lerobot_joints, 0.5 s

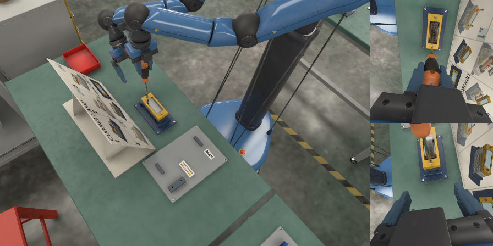R joints 26 21 67 32 -103 -112, 512 -294 952, 0 57 -82, 100 0 -1, 92. L joints -43 46 54 0 -100 127, 519 -201 1078, 0 0 -100, 99 -12 0, 31. Torso joints 845. Base. Camera 844 347 1824, -35 -34 -88, -76 65 5
{"right_j1.pos": 25.5, "right_j2.pos": 20.8, "right_j3.pos": 67.3, "right_j4.pos": 32.0, "right_j5.pos": -102.9, "right_j6.pos": -112.1, "right_grip.pos": 97, "left_j1.pos": -43.4, "left_j2.pos": 45.7, "left_j3.pos": 54.3, "left_j4.pos": 0.3, "left_j5.pos": -100.1, "left_j6.pos": 126.5, "left_grip.pos": 33, "t1.pos": 845.0, "forward.pos": 0.0, "left.pos": 0.0, "turn_left.pos": 0.0}

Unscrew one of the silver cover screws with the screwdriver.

{"right_j1.pos": 25.5, "right_j2.pos": 20.7, "right_j3.pos": 67.4, "right_j4.pos": 32.0, "right_j5.pos": -102.9, "right_j6.pos": -112.1, "right_grip.pos": 97, "left_j1.pos": -43.4, "left_j2.pos": 45.8, "left_j3.pos": 54.5, "left_j4.pos": 0.3, "left_j5.pos": -100.4, "left_j6.pos": 104.0, "left_grip.pos": 0, "t1.pos": 845.0, "forward.pos": 0.1, "left.pos": -0.1, "turn_left.pos": 0.0}
